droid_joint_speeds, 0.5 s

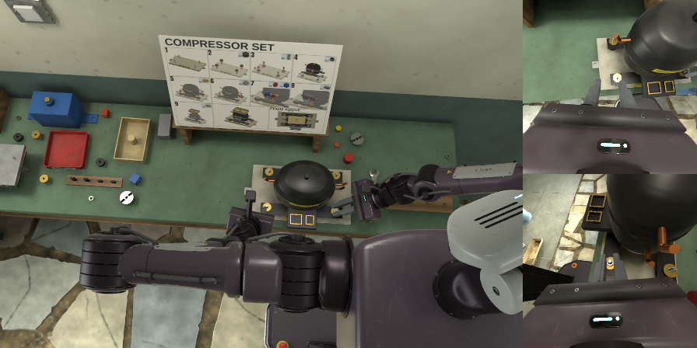R joints 62 23 -125 86 -7 10 -134, 322 75 56, -14 72 -68, 98 19 0, 12. L joints 21 90 -98 127 24 -29 -113, 291 305 130, 56 -10 -82, -17 -98 0, 32. Torso joints 940. Base. Camera -15 275 1339, 32 2 -95, 5 -100 0

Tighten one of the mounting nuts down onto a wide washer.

[-0.26, 0.17, 0.10, 0.25, 0.36, -0.64, 0.18, 0.91, 0.00, 0.00, 0.00, 0.00, 0.00, 0.00, 0.00, 0.71, 0.000, 0.000, 0.000, 0.000]
